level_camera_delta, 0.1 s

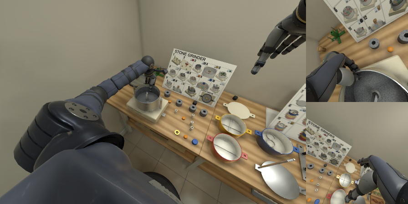R 319 191 308, 0 100 0, 64 0 77, 96, tips 15 -12 123, 21 106 124, 4 106 125, -13 107 122, -28 104 102. L -16 570 564, -17 92 -35, -31 -38 -87, 1, tips 15 -43 123, 19 -59 125, 5 -59 125, -12 -51 119, -27 -55 109. Base. Head 40 52. Camera 673, 0 78 62, 100 0 0

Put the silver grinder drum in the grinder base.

R500500500 L500496499497500501499t503472486i501526487m500509496r500502499l500500500 E500500
